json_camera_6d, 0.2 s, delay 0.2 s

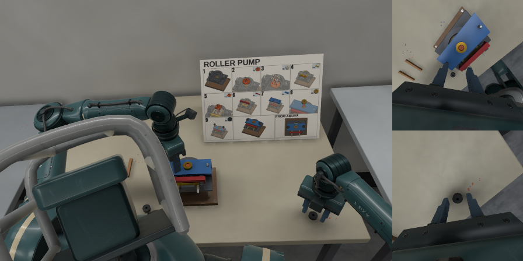R 340 237 849, 7 70 71, 80 38 -46, 42. L -66 92 850, 8 71 70, 47 59 -65, 42. Base. Camera 814, -7 -71 -70
{"right": {"position": [0.340, 0.237, 0.849], "rotation": [0.593, -0.599, 0.538, 0.802, 0.383, -0.458], "gripper": 0.042}, "left": {"position": [-0.066, 0.092, 0.850], "rotation": [0.877, -0.382, 0.290, 0.473, 0.593, -0.651], "gripper": 0.042}, "base": [0.000, 0.000, 0.000]}

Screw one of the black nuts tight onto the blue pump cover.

{"right": {"position": [0.340, 0.243, 0.856], "rotation": [0.587, -0.607, 0.536, 0.806, 0.375, -0.458], "gripper": 0.003}, "left": {"position": [-0.147, 0.158, 0.850], "rotation": [0.911, -0.333, 0.244, 0.407, 0.624, -0.667], "gripper": 0.042}, "base": [0.000, 0.000, 0.000]}
